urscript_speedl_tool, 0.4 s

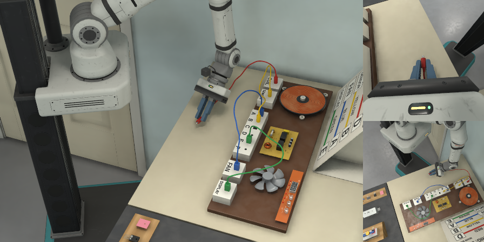R 18 1356 1547, -43 71 -56, -80 0 60, 13. Base. Camera 1399, -2 66 75, 100 4 0

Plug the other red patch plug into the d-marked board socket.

speedl(in_tool([0.045, -0.019, -0.051, 0.00, 0.00, 0.00]), a=5)
rq_move(255)
set_base([0.000, 0.000, 0.000])
